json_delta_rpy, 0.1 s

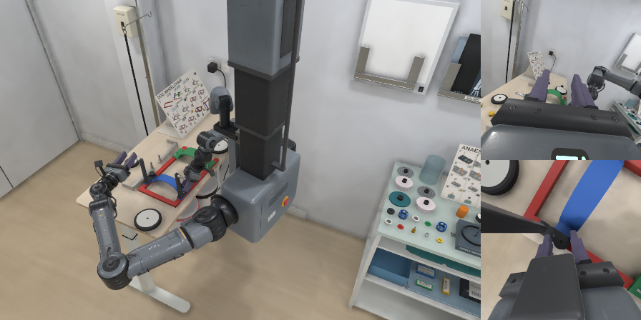R 465 -27 938, 31 39 -87, 78 -63 0, 37. L 550 184 1241, 29 -95 13, -95 -27 16, 43. Base. Camera -538 811 2228, 46 -60 -66, -79 -61 -1

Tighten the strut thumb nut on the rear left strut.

{"right": {"position": {"x": -1.0, "y": 0.0, "z": -0.3}, "rotation": {"roll": 0.0, "pitch": -0.1, "yaw": 8.1}}}
